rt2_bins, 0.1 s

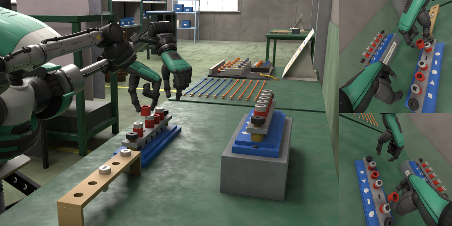R 552 10 136, -1 -1 -100, 79 62 -1, 12, tips 15 28 124, 15 65 125, 7 45 63, -10 42 56, -22 41 51. L 586 172 137, 0 0 -100, -74 67 0, 23, tips 15 -20 124, 15 -73 125, 6 -43 74, -10 -41 66, -22 -39 60. Base. Camera 913 -1015 410, -26 93 -26, 96 28 0

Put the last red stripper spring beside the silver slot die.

0 125 132 119 128 128 128 255 128 128 128 128 128 128 128 128 128 128 128 128 128 128 128 128 128 128 128 128 128 194 128 128 128 128 128 128 128 128 128 128 128 128 128 128 128 128 128 128
